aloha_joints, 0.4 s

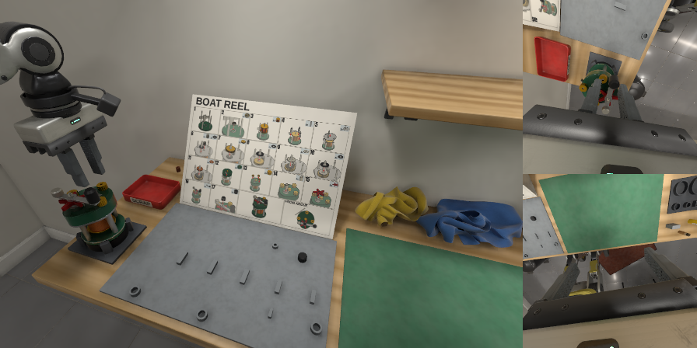R joints 131 64 -98 100 -66 115 -140, 370 -330 363, 0 0 -100, 0 -100 0, 110. L joints 118 72 -111 95 98 -95 -70, 424 413 211, 0 1 -100, -100 2 0, 29. Torso joints 418. Base. Head 13 36. Camera 125 20 482, 79 18 -58, 23 -97 0
[2.055, 1.259, -1.931, 1.659, 1.717, -1.658, -1.213, 0.26, 2.290, 1.123, -1.705, 1.752, -1.152, 2.014, -2.439, 1.00, 0.418, 0.000, 0.000, 0.000, 0.229, 0.621]

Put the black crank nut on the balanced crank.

[2.015, 1.056, -1.936, 1.759, 1.785, -1.559, -0.942, 0.26, 2.292, 1.122, -1.704, 1.749, -1.150, 2.016, -2.439, 1.00, 0.417, 0.000, 0.000, 0.000, 0.228, 0.621]
